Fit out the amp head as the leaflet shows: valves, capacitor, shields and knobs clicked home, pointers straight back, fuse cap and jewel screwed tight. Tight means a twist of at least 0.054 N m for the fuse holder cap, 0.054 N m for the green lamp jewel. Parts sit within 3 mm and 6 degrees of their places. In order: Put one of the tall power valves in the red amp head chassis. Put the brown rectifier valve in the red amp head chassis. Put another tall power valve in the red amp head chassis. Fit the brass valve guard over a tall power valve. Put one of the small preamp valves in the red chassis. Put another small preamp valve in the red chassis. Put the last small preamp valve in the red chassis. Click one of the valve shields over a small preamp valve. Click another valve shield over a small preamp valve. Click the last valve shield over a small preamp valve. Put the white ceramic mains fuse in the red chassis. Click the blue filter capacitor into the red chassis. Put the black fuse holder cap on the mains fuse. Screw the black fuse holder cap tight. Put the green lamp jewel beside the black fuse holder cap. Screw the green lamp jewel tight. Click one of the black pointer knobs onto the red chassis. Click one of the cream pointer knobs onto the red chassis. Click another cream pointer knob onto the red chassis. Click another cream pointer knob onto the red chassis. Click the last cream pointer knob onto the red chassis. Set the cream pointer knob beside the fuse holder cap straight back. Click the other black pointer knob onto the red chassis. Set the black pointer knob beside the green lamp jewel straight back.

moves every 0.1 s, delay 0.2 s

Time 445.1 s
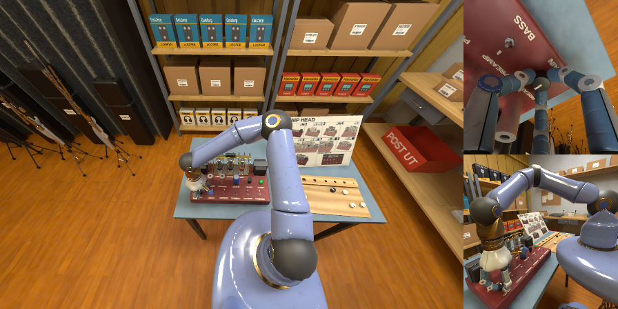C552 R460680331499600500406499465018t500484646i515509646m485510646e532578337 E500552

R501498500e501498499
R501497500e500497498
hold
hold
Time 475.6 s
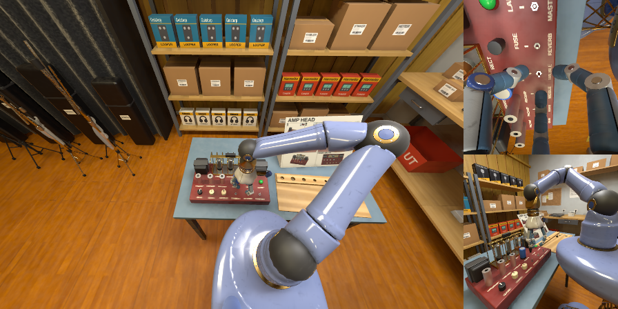C552 R517663329500600496441497419036t500474647i522513647m478513646e585567311 E500552

R557500496500522499500
R558500496500523499500
R558500495500524499500
R557500495500524499500e512501450
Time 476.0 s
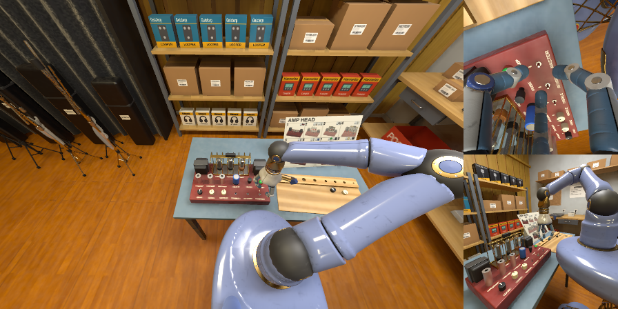C552 R541662327498600497419497442036t500474647i522513647m478513646e600566289 E500552

R556500496500524499500e509502454
R557500496500525499500e504501459
R557501496500525498500e502501465
R558500496501526498500
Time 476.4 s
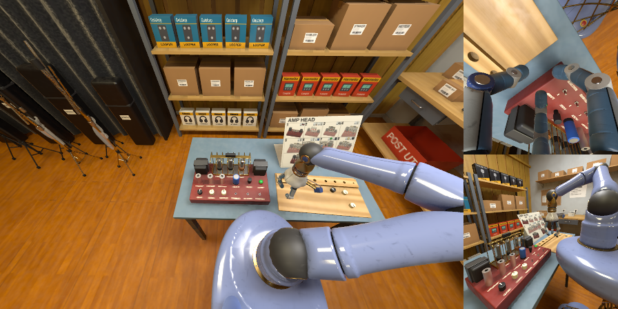C552 R565662325497600498404497474036t500474647i522513647m478513646e606566266 E500552

R557500496501525498500
R558500496500525499500
R557500496500524499500e501505485
R557500496500524498500e502506488
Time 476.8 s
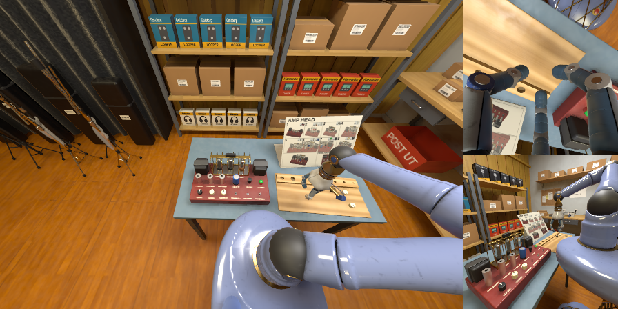C552 R590662324498600499401498511036t500474647i522513647m478513646e607567252 E500552

R557500496500524498500e502506493
R557501497500523498500e504507497
R557503497500521498500e506509500
R556506496500521499500e508511504
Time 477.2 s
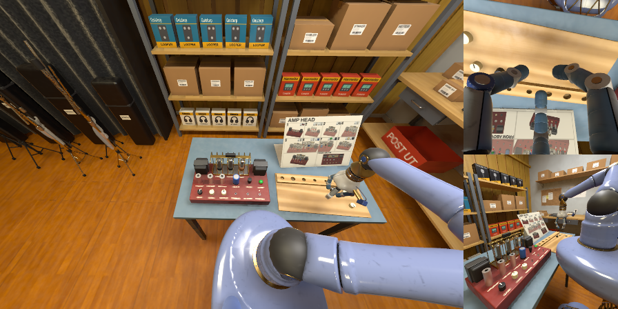C552 R614662322498600500411498545036t500474647i522513647m478513646e607570247 E500552

R555510496500520499500e509514507
R553516497500518498500e511519509
R547524498500516498500e513522511
R539530498500514498500e512523511
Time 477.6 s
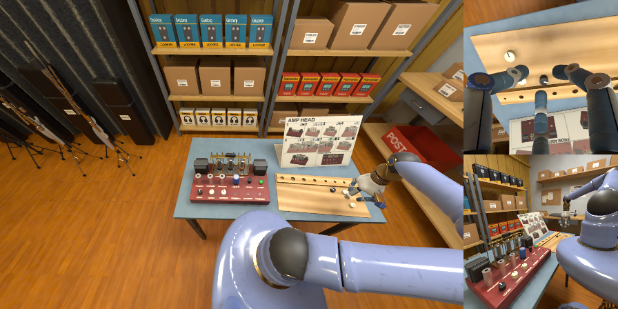C552 R637666320498600500428498569036t500474647i522513647m478513646e611575248 E500552

R524529499500510498500e510520509
R511526500500506498500
R503516501500503499500
hold
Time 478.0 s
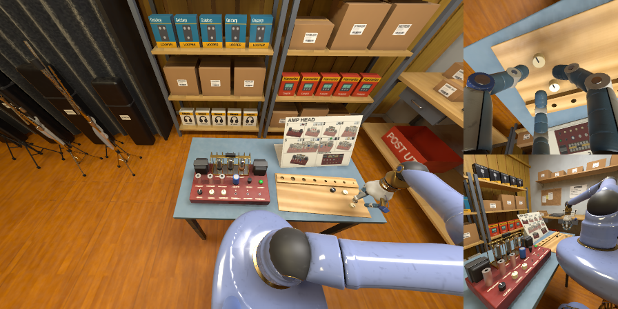C552 R651677319499600500441499581036t500474647i522513647m478513646e616585251 E500552

R500500501500500499500
hold
R500501500
R500509500
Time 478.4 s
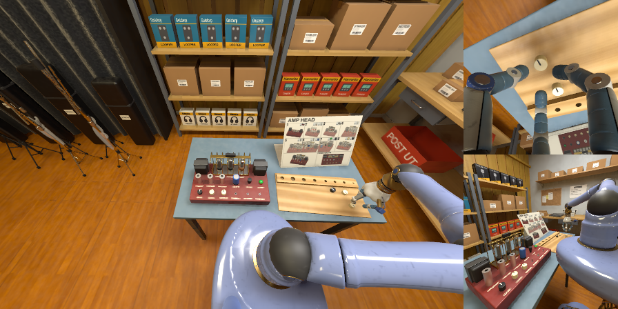C552 R652680319500600500443500582036t500474647i522513647m478513646e617587252 E500552

R500518500
R500522501
R499522500
R499519500500500499500
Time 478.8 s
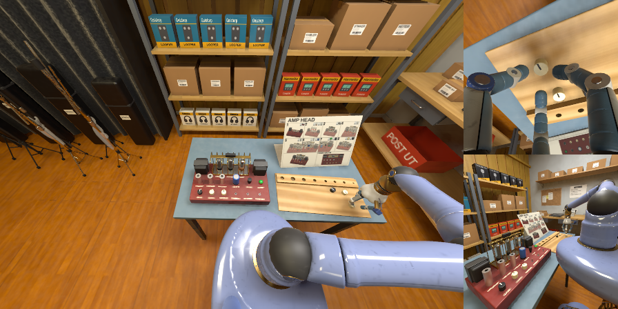C552 R652685319500600500443500582036t500474647i522513647m478513646e617589253 E500552

R500514500e503510501
R500507500
hold
R499500500
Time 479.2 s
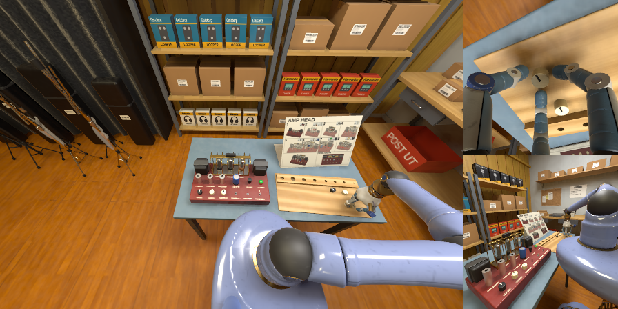C552 R652693319500600500442500582036t500474647i522513647m478513646e619593254 E500552

hold
Rt500504500i498499500m502498500
Rt500506500i496498500m504497500
Rt500506500i496498500
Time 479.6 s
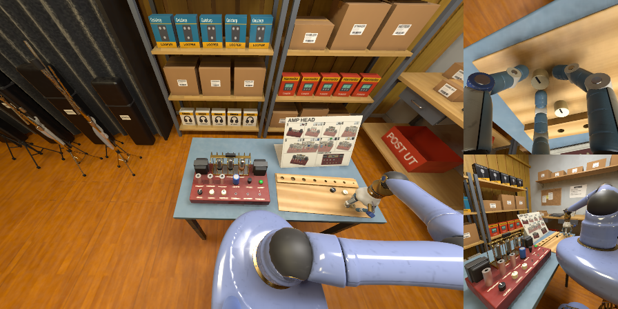C552 R652693319501600500443500582035t500474647i522513647m478513646e619593254 E500552

Rt500506500i496498500m504498500
Rt500506500i496498500m504498500
Rt500506500i496497500m504498500
Rt500501500i496497500m500499500
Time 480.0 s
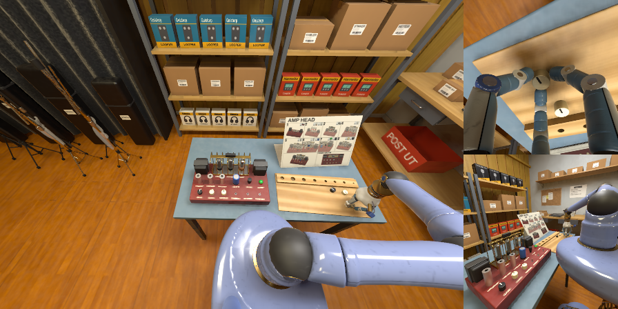C552 R652693319501600500443500582023t500482647i518510647m482510646e619593254 E500552

Rt500504498i496498498m504497498
Rt500508496i491495495m509494495
Rt500511494i489494493m513493493
Rt500510495
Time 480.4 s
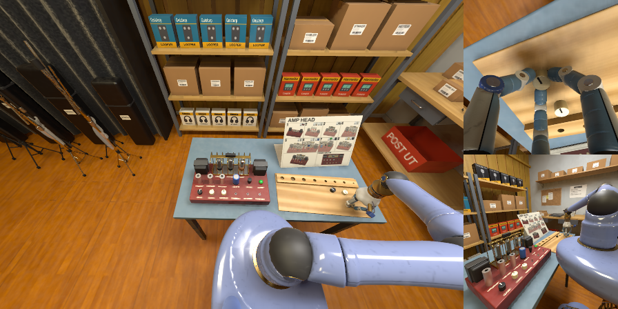C552 R652693319501600500443500582020t500484647i516509647m483510647e619593254 E500552

hold
Ri489493495
Rm512492494
hold
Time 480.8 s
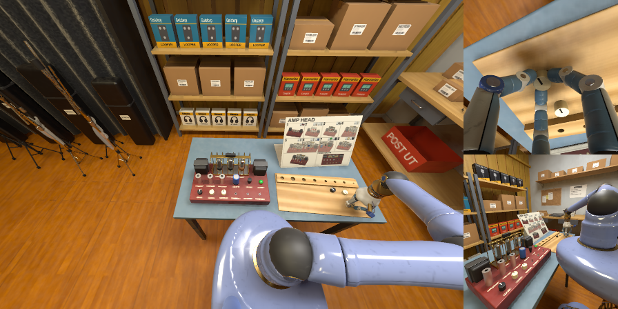C552 R652693319501600500443500582018t500485646i515509646m484510646e619593254 E500552

R500498500i488493493m513492493
R500488500499498500500t500510495i487493493
R498475500499494500500m514492493
R493463501500489500500
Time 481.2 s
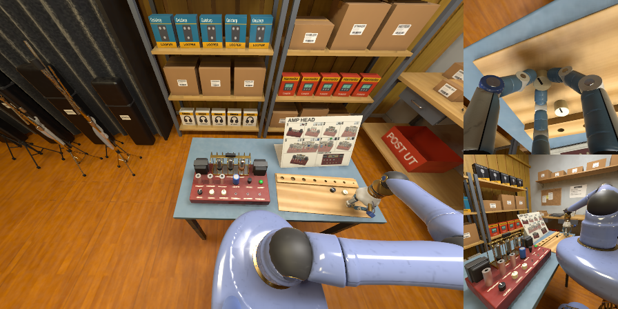C552 R652692319501600500442500582018t500485646i515509646m484510646e619593254 E500552

R487456501500484500500e491477489
R478455502500479501500
R469459502500476501500
R459466503500474501500
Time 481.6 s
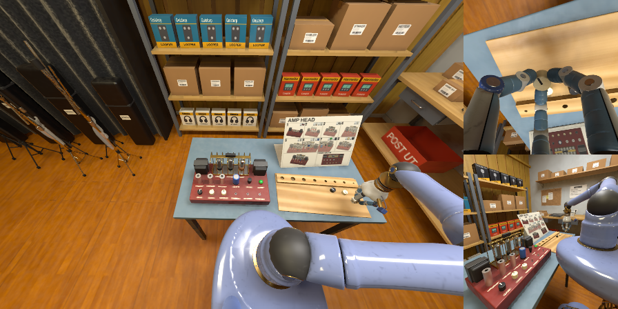C552 R648676319501600500428501569018t500485646i515509646m484510646e616585251 E500552

R453474504499473501500e489482490
R449482504499471501500e491487492
R447488504499470501500e493490494
R445493505500469501500e496493498
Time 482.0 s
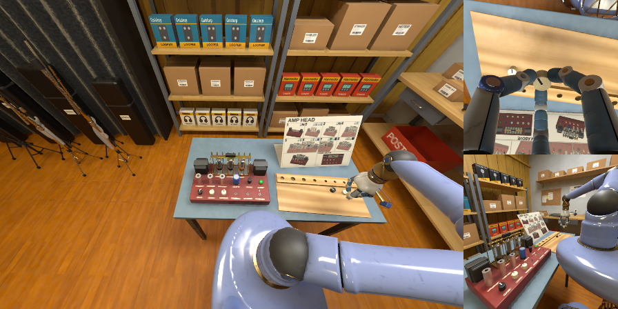C552 R630662321501600500407501537018t500485646i515509646m484510646e610574247 E500552

R445498505500468502500e498497501
R445500504499467502500e500499505
R445500504499467501500e502500509
R445500505500466501500e503501512
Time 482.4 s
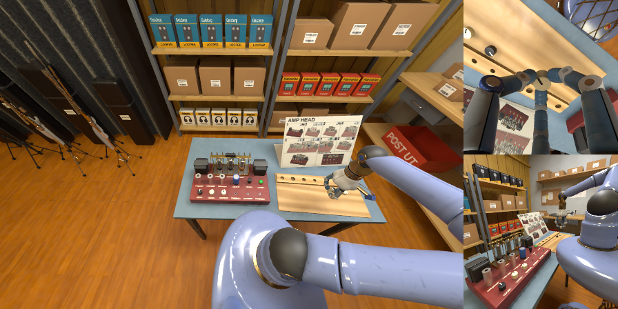C552 R607660323501600500400501491018t500485646i515509646m484510646e608570245 E500552

R444500505500465501500e504502517
R444500505500465501500e505503522
R444500505500466501500e505503528
R445501504500466502500
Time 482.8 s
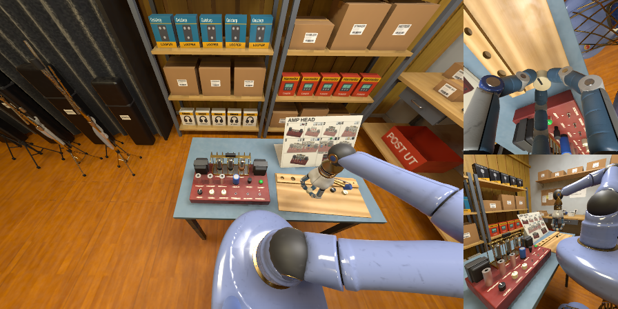C552 R584659324502600500417501444018t500485646i515509646m484510646e608570251 E500552

R445501505499466502500
R444500505499467501500
R443500505500468501500
R444500505500469501500e491504552
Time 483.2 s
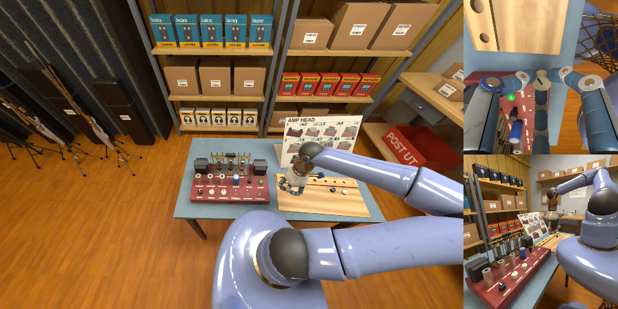C552 R560660326501600500454500411018t500485646i515509646m484510646e609570265 E500552

R445501504500469501500
R445502505500471502500
R444503505500473502500
R444506505500474501500
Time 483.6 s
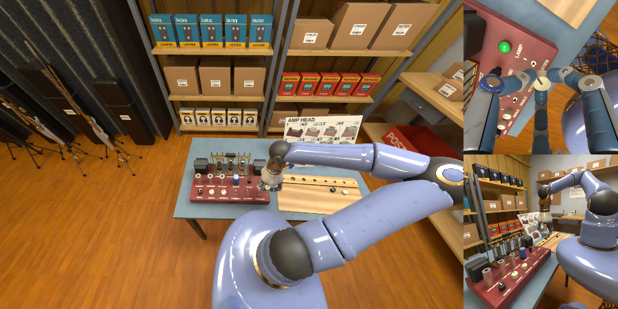C552 R537660328502600500498500400018t500485646i515509646m484510646e604570288 E500552

R446510504500475501500e463510555
R452516504500479501500e465514549
R460522503500482501500e466516541
R473523502500488501500i487494494m514490493e476515529
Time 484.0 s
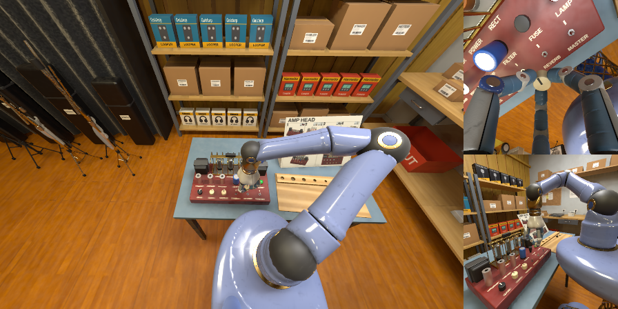C552 R514664330501600500535499406018t500485646i515509646m484510646e590572311 E500552

R486521501501493501500
R496513500
hold
hold
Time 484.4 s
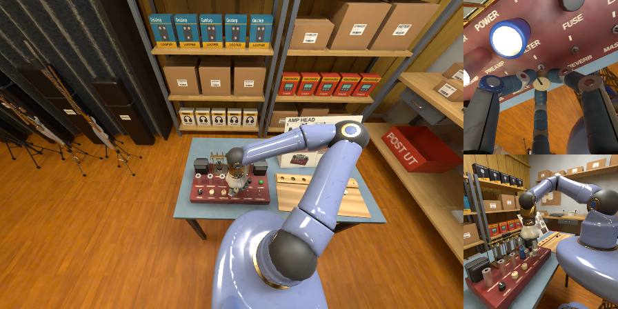C552 R505673331501600500549500413018t500485646i515510646m483510646e579578325 E500552

R500500500
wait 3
Rt499509496m515492492
hold
hold
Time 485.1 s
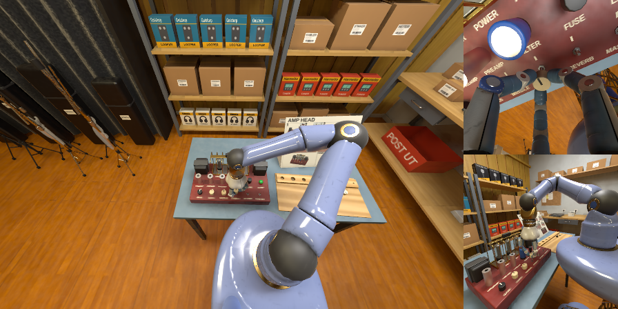C552 R505673331500600501549500413018t500485646i515510646m483509647e579579325 E500552

R500501500
R500503499499499500500
R500505499
R500506499498500501500
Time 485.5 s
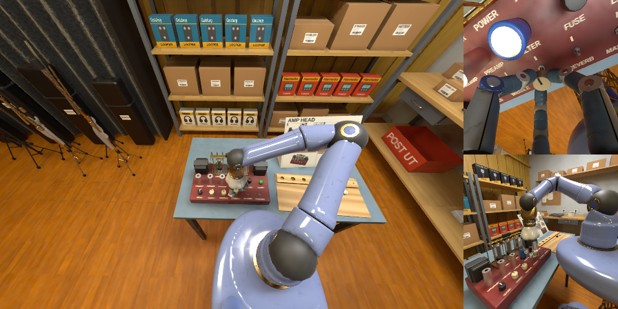C552 R505673331500600501549500413018t500485646i515509646m483510646e579579325 E500552

R500505499
R500504501
R500504502
R500504502
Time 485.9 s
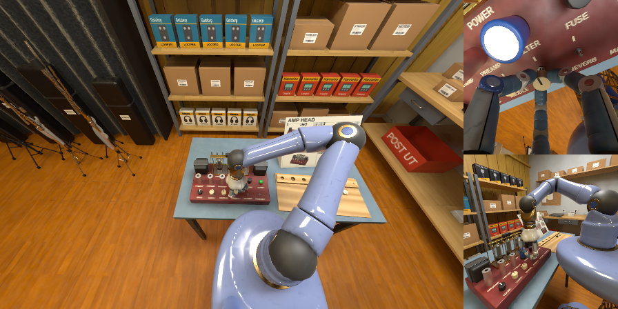C552 R504676330499600498549499413018t500485646i515509646m483510646e579581326 E500552

R500504501
R500504500
R500504499
R500505499
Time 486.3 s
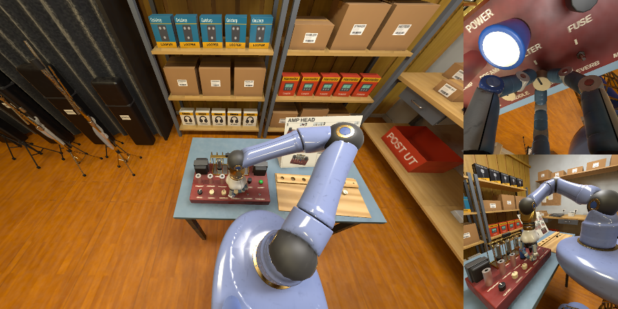C552 R504677331499600498550499413018t500485646i515509646m483510646e579581327 E500552

R500505500
R500505500
R500505500
R500506500
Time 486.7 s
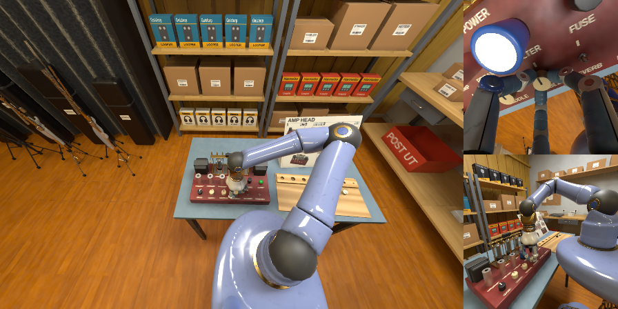C552 R504680331499600498549499413018t500485646i515509646m483510646e578582328 E500552

R500499500
R500497500
hold
hold
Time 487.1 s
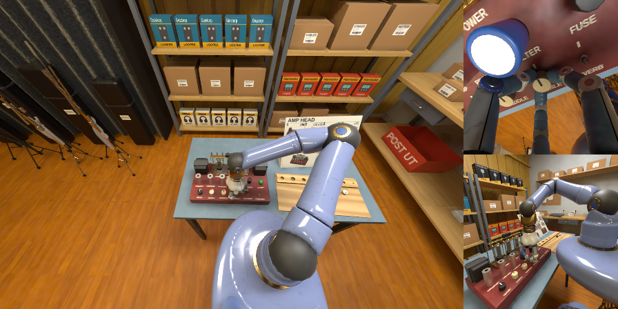C552 R504680331499600498549499413018t500485646i515509646m484510646e578583328 E500552

hold
Rt499509496i488494494
R500498500
hold
R500499500t499510495
hold
Rt499510495
Rt499510496
Rt499509496i489493494
Rt499510495
Rt499510495
Rt499507497i492496496m511494495
Rt500502499i498499499m503498499
R500500500t500499500i501500500m499500500
R500500500t500499500i501500500m499501500
R500498500t500498500i501501500m499501500
R500495500t500498500i502501500m498501500
R500491500t500493500i504502500m496502500
R500482500i504502500
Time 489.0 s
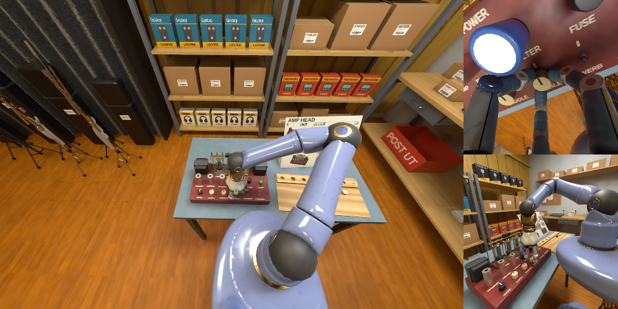C552 R504680331499600498549499413023t500483647i517510647m482511647e578582327 E500552

R503474500i502501500m498501500
R517471500500503500500m501500500e520486478
R532474501500506500500m501499500e532489468
R545481502500509500500e539492459
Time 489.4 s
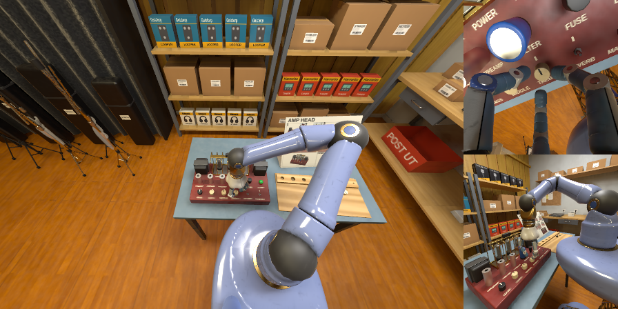C552 R505672331499600499549499413032t500476647i521512646m478513647e580578324 E500552

R552489502499511500500e540496454
R555494502499513499500e538500452
R557497502500514499500
R556499502500514499500
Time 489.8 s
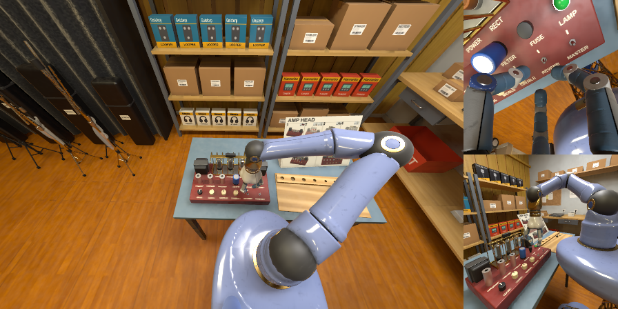C552 R522664331499600499539500408032t500476647i521512646m479512647e595574307 E500552

R556499502500515499500
R556500503500516499500
R556500503500516499500e515505457
R556500502500517499500e511506461
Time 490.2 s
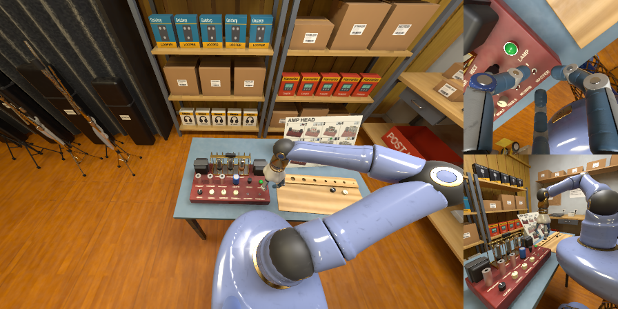C552 R546663332499600499519499402032t500476647i521512646m479512647e608575286 E500552

R555500502500517499500e507504466
R555500503500517499500e505503470
R555500503500517498500e504504474
R556500503500517498500
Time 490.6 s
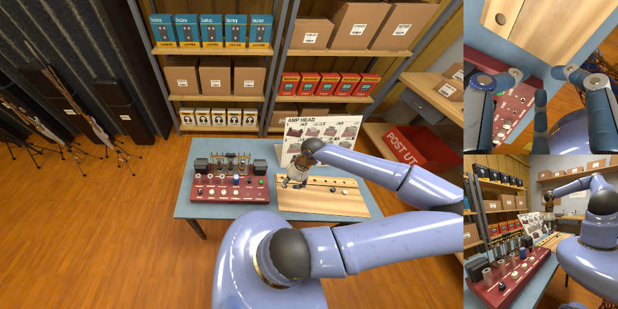C552 R569663333498600499494499400032t500476647i521512646m479512647e613577268 E500552

R556500502500517499500
R556500503500517499500
R556500503500517498500e503506491
R555500503501516498500
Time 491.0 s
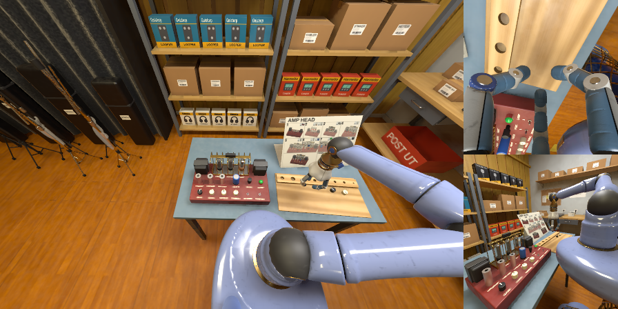C552 R593663334498600500469499405032t500476647i521512646m479512647e614579259 E500552

R555502503501516499500
R555503503500516499500
R555506503500515498500e505512507
R554510503500513498500e507517509
